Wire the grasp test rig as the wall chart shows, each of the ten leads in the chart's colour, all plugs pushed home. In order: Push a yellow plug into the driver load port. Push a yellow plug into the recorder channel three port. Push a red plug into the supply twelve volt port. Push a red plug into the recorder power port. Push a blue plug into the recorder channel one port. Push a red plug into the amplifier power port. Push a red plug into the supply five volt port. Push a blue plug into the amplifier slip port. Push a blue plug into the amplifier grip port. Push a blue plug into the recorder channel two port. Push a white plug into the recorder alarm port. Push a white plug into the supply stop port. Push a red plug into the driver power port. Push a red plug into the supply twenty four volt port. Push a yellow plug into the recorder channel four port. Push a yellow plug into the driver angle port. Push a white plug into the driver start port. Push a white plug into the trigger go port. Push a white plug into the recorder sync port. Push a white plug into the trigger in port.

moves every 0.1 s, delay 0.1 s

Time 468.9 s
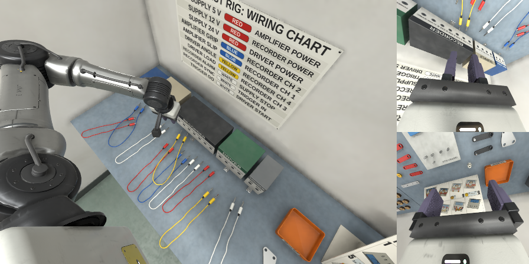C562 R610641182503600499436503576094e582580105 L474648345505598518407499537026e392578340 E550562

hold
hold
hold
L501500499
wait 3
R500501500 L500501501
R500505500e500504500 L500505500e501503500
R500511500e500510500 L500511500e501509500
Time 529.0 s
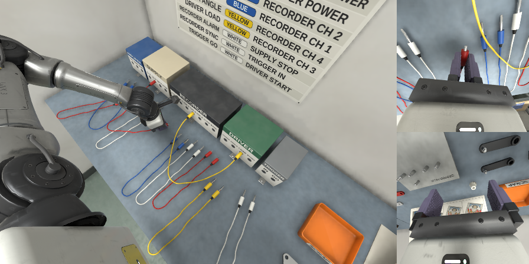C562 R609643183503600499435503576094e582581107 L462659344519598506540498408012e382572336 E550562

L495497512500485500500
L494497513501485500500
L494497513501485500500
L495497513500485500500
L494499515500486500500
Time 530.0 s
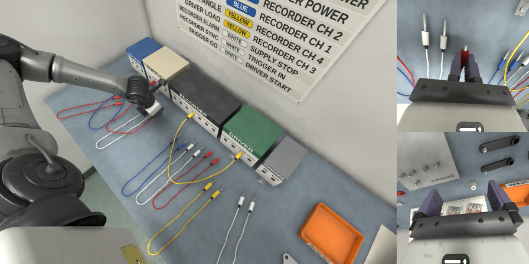C562 R609643183503600499435503576094e582581107 L454661361515598513572498431012e382570335 E550562

L500505510
L502502507
L503500507
L504500507
L505500506
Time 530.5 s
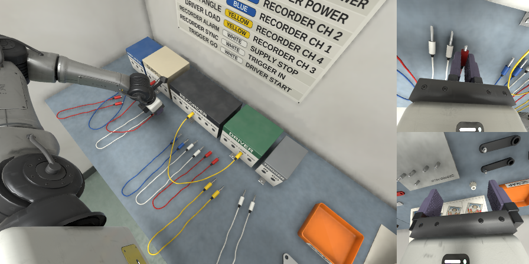C562 R609643183503600499435503576094e582581107 L454663365515598513572498431012e383573336 E550562

L506500506
L505500506
L504501505
L503500503
hold
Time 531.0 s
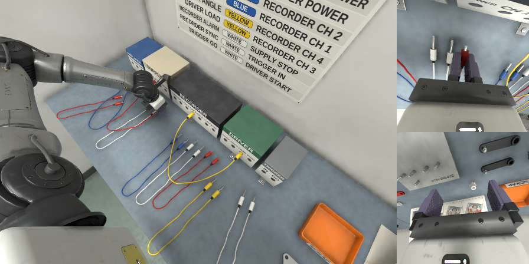C562 R609643183503600499435503576094e582581107 L457663368515598513572498431012e385575337 E550562

hold
hold
L502500502
L504500504
L506500506
L507500508
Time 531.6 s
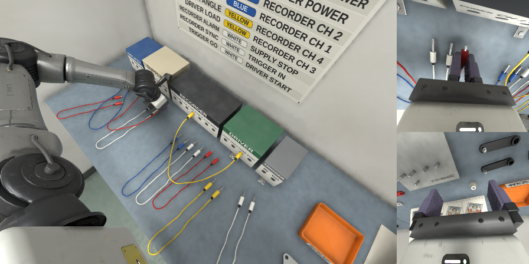C562 R609643183503600499435503576094e582581107 L459663369515598513572498431012e386577338 E550562

L508499509
L509499509
L509500508
L508500507
L506500506
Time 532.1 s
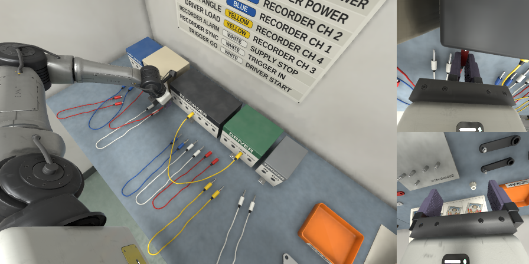C562 R609643183503600499435503576094e582581107 L463662374515598513572498431012e389581339 E550562

L504500504
L504500504e504500503
L504500504
L504499504
L502501502
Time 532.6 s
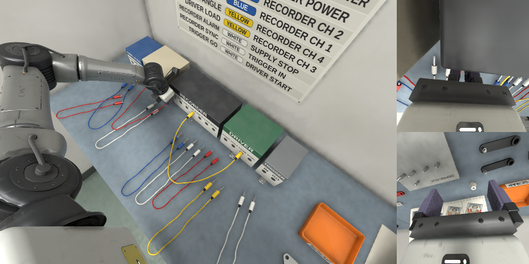C562 R609642183503600499435503576094e582581107 L466662376515598513572498431012e391581340 E550562

L502501502
L503500502
L503500503
L503500503
hold
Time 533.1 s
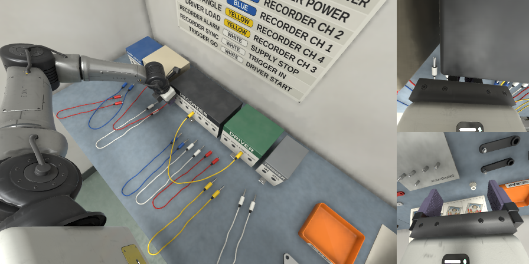C562 R609642183503600499435503576094e582581107 L466662377515598513572498431012e392582341 E550562

L503500502
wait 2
L504500503
L505500504
L505500504
L506500505
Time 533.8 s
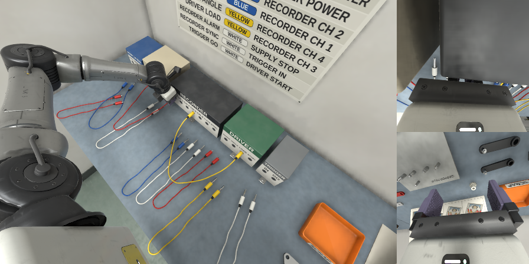C562 R611639178503600498435503576094e584578102 L468659372514598513572498431012e394579336 E550562

L507500506
L507500506
L506500505
hold
hold
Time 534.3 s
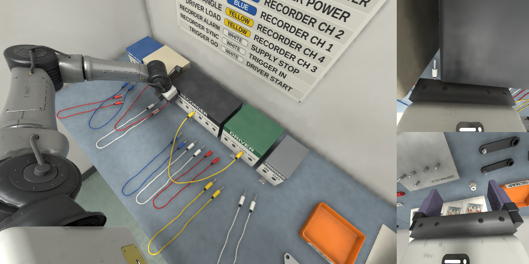C562 R611639178503600498435503576094e584578102 L469658373514598513572498431012e395580336 E550562

hold
L504500502
L502500501
L501500499
L500500498
L500500498500500499500
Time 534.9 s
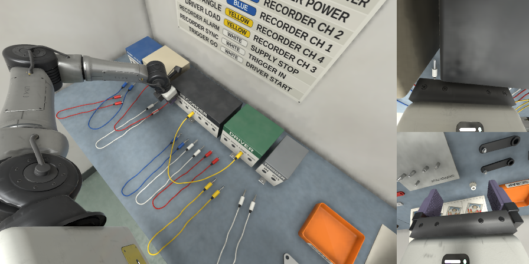C562 R609642183503600499435503576094e582581107 L467662378515598513572499431012e393583341 E550562

hold
hold
L500500498500500500515
L500500498500500500510
hold
hold
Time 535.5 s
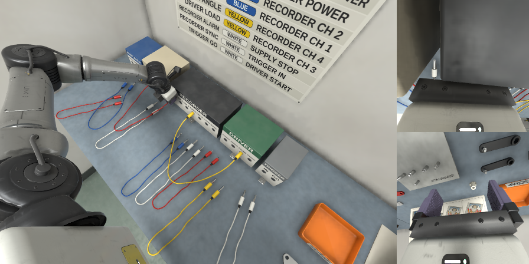C562 R609642183503600499435503576094e582581107 L467662378515598514573498431016e392583341 E550562

hold
hold
hold
hold
L499498499
L498494498
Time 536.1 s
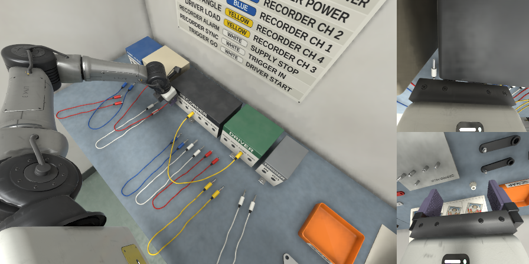C562 R609642183503600499435503576094e582581107 L467662378515598513573498431022e392583341 E550562

L497490497
L495488497
L494488496
L493489494
L491491490499500500504
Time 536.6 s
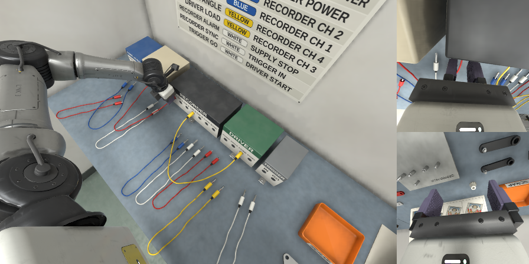C562 R609642183503600499435503576094e582581107 L465656376515598514573498431022e388578339 E550562

L487493486
L483494485
L480494484
L478495490500499500500
L476497501500496500500
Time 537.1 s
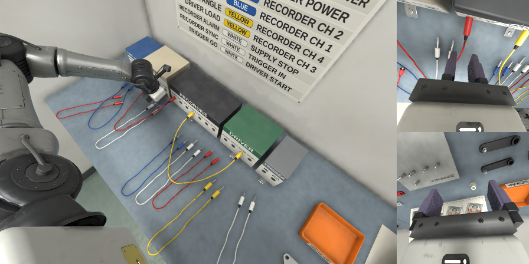C562 R609642183503600499435503576094e582581107 L456652368515598513573498431026e381569335 E550562

L473498513500493500500
L471499522500491500500
L469500526500491500503
L467500526500491500500
L466499527500490500500
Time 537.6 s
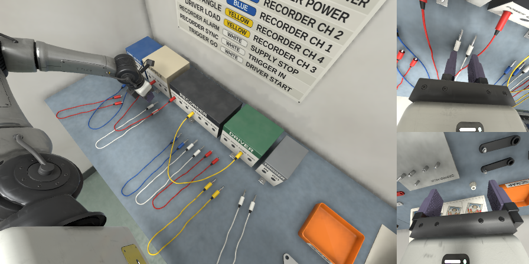C562 R609642183503600499435503576094e582581107 L440652377513598515582498443026e377562331 E550562

L467499527500490500500
L469501527500491500503
L470504526500492500496
L470507525500494501500
L470510525
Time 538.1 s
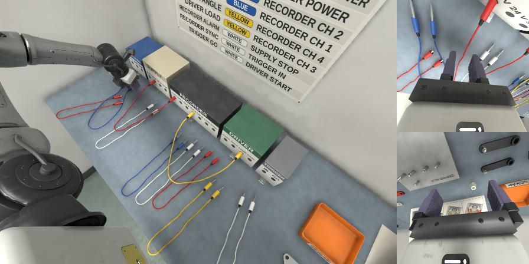C562 R609642183503600499435503576094e582581107 L422653392511598517590497457029e376561330 E550562

L470512525501499500506
L471513525501499500515
L474512523
L480511519
L486510513
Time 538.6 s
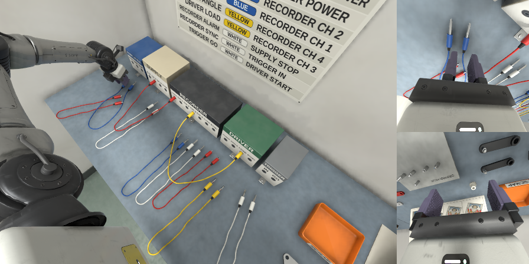C562 R609642183503600499435503576094e582581107 L407659405510598517591498459024e380568333 E550562

L491509508
L494508505500500500490
L496508503
L497508502
L499508501
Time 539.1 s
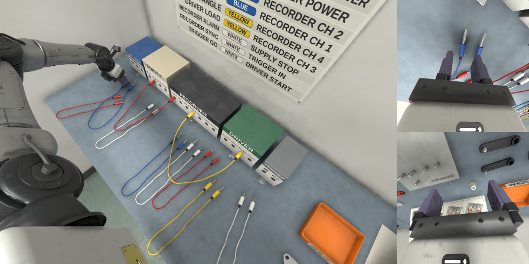C562 R609642183503600499435503576094e582581107 L403664409510598517591498459029e382572335 E550562

L500509501
L500509500
L501509499
L501509500
L501509500
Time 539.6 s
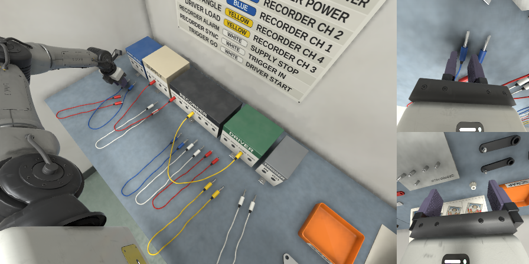C562 R609642183503600499435503576094e582581107 L403669409510598517591498459025e383575336 E550562

L500509500
L500507500
L500503500
hold
hold
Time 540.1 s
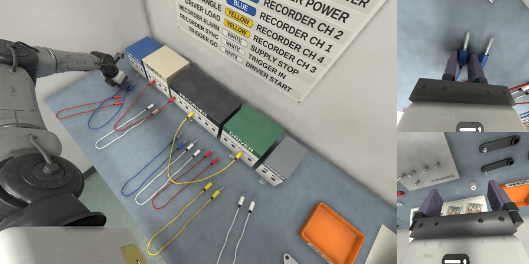C562 R609642183503600499435503576094e582581107 L403672409510598517591498459025e384577337 E550562

L500500500500500500475
L500500500
hold
hold
hold
hold
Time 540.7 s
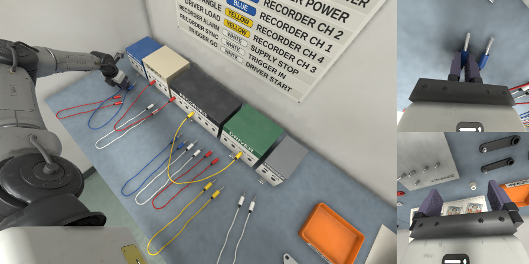C562 R609642183503600499435503576094e582581107 L403672409510598517591498459012e384577336 E550562

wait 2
L500496500
L500492501
L499487501
L500484500
L500483500
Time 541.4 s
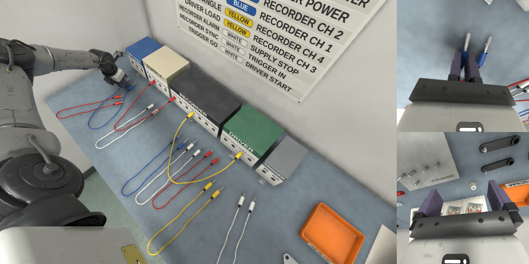C562 R609642183503600499435503576094e582581107 L403668409510598517591498459012e382573336 E550562

L501483501
L500482500
L499482500
L499483499
L500483499
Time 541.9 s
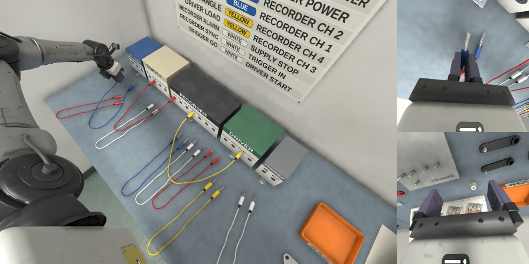C562 R609642183503600499435503576094e582581107 L402658409510598517591498459012e380568333 E550562

L501483499
L501484497500501500500
L502483494500503500500
L504482491500506500500
L507480486500509500500e489486489
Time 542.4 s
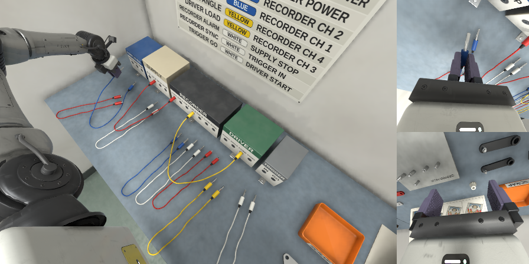C562 R609642183503600499435503576094e582581107 L403649407510598517590498456012e376561330 E550562

L509478480500511500500
L511476475500513500500
L512475473499514500500
L514476473499513500500
L516482472499510499500
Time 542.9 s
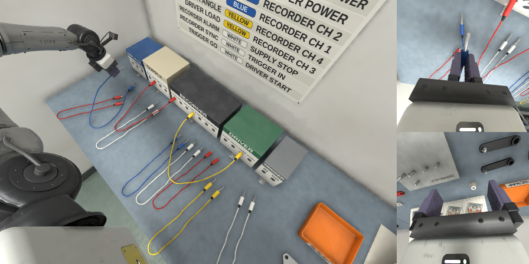C562 R609643183503600499435503576094e582581107 L409637395514598515578499437012e370551322 E550562

L521491471499506499500
L524499470
L526503469
L526503469500500500500
L525502470
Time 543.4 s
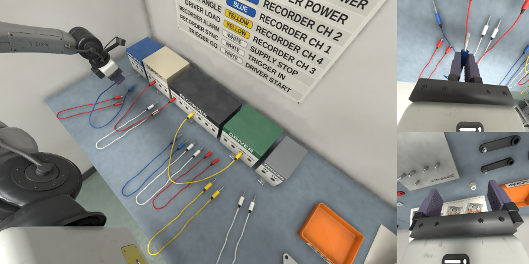C562 R609643183503600499435503576094e582581107 L422634378515598513573498431012e369546319 E550562

L525503470
L526504471
L527507473
L526513478
L525518482
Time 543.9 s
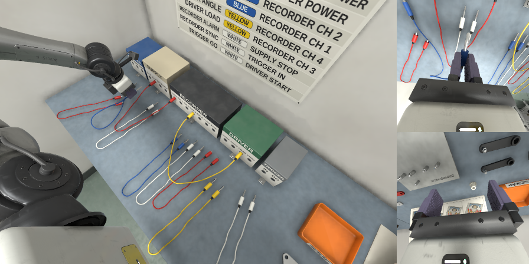C562 R609643183503600499435503576094e582581107 L436637363515598513573498431012e371547322 E550562

L525523485
L525526486
L524528488
L523528490
L522527495
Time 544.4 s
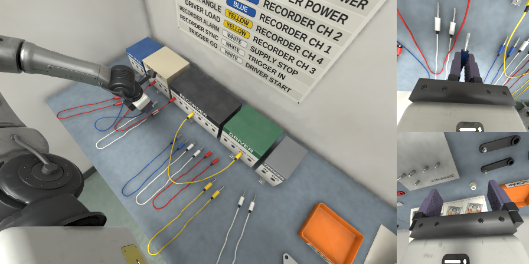C562 R609643183503600499435503576094e582581107 L450651355515598513573498431012e378562332 E550562

L520524500
L517519504
L514514505
L510508505
L508504505
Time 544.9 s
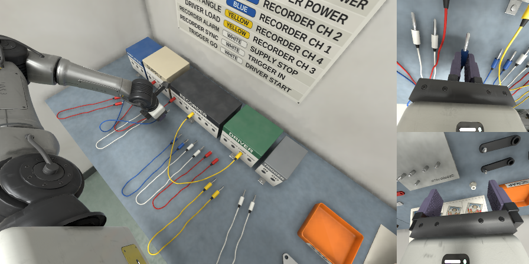C562 R609643183503600499435503576094e582582107 L459662356515598513573498431012e384575337 E550562

L506502505
L506501506
L506501506
L506500506
L506500506
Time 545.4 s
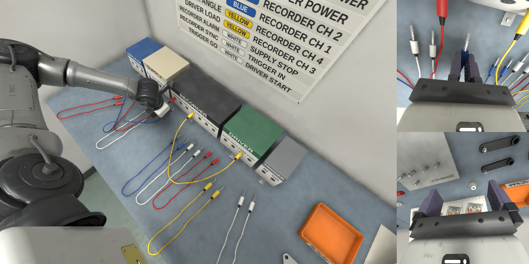C562 R609643183503600499435503576094e582581107 L463663359515598513573498431012e386578338 E550562

L505500505
L503500503
hold
hold
hold
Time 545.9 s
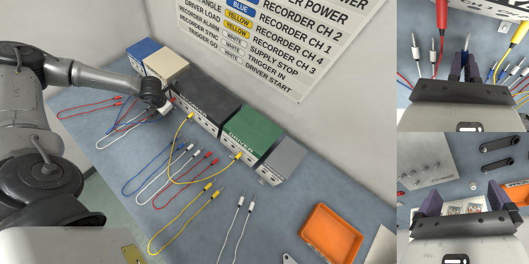C562 R609643183503600499435503576094e582581107 L464662361515598513573498431012e387579338 E550562

L502500502
L504500504
L506499506
L507499507
L506499506
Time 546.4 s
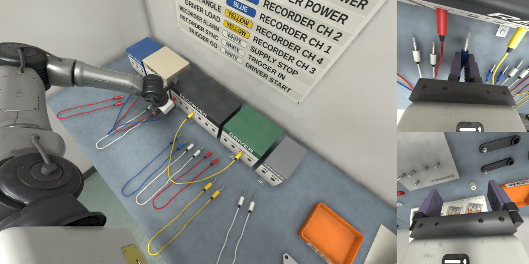C562 R609643183503600499435503576094e582581107 L467662363515598513572498431012e389581339 E550562

L505500505
L504500505
L504500504
L503500503
L503500503
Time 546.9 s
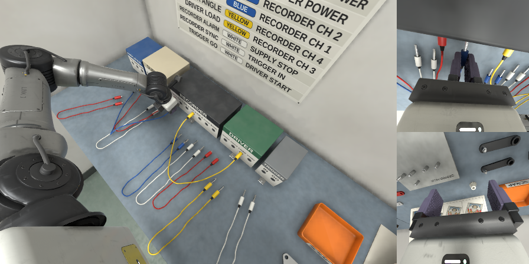C562 R609643183503600499435503576094e582581107 L469662366515598513573498431012e391583340 E550562

L503500503
L503500503
L502500503
L502500502
L501500502
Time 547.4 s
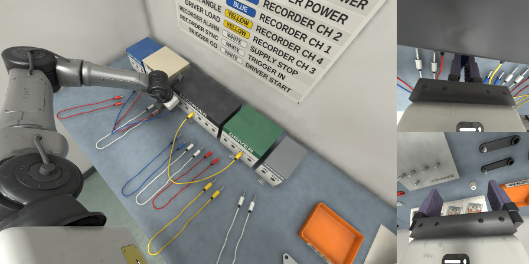C562 R609643183503600499435503576094e582581107 L470662367515598513573498431012e392584340 E550562

hold
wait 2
L501500501
L502499503
L503499504
L504499504
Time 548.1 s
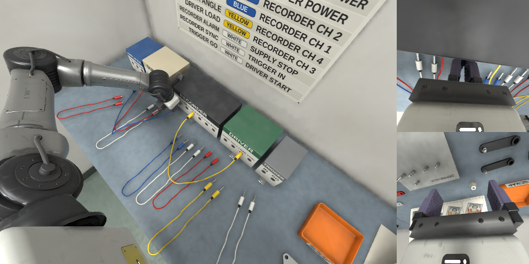C562 R609643183503600499435503576094e582581107 L471662368515598513572498431012e393585341 E550562

L504499505501500500500
L504499505
L505499505
L505499505
L505499506
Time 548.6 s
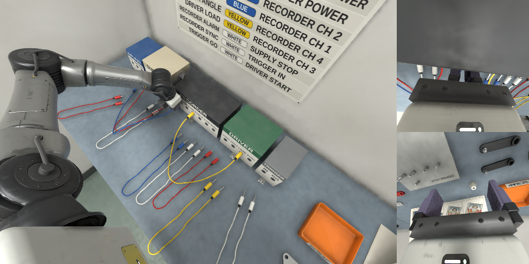C562 R609643183503600499435503576094e582581107 L473662370514598513572498431012e394586341 E550562

L506499507
L507499508
L507499508
L507499507
L507499507
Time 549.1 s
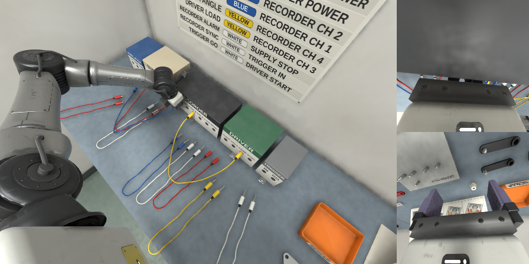C562 R611640178503600498435503576094e584578102 L476659366514598512572498431012e397584337 E550562

hold
hold
hold
L503499503
L501499502
L500499500
